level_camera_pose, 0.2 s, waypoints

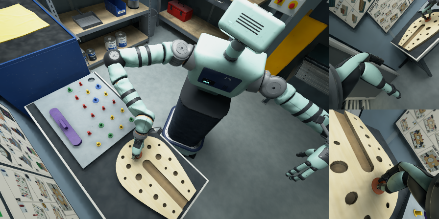R -32 744 209, 0 100 0, -35 0 -94, 4, tips 12 31 105, 18 45 106, 3 48 105. L 512 471 113, 0 100 0, 71 0 70, 81, tips 13 10 103, 18 -89 104, 3 -90 105. Base. Camera 794, 11 84 54, 99 -13 0
R492686302500600500465500406004t500500500i500500500m500500500 L628618278500600500571500570081t500500500i500500500m500500500 B500500500

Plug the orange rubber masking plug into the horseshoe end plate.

R492687303500600500465500406000t502509497i499494498m500497499
